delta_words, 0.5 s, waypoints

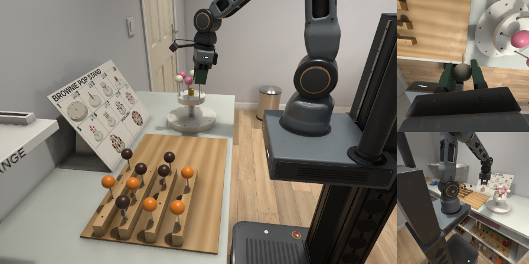R 1 285 858, -15 99 -2, -13 1 99, 33. Base. Camera 539, -1 50 86, 100 1 0

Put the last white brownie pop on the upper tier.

R left 10 down 7 away 120 cw 21 close 4 B500500500
